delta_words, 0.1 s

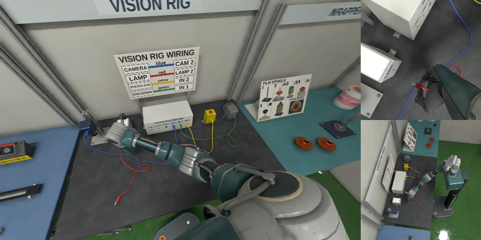R -318 640 337, -72 69 6, 69 70 18, 1, tips 18 35 106, 19 57 108, 7 45 63, -10 43 56, -22 42 51. Base. Camera 712, 0 77 64, 100 0 0

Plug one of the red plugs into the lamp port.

R left 10 down 22 away 28 tipnear 1 cw 3 close 1t503511495i502489494m500500500r500499501l500500500 B500500500
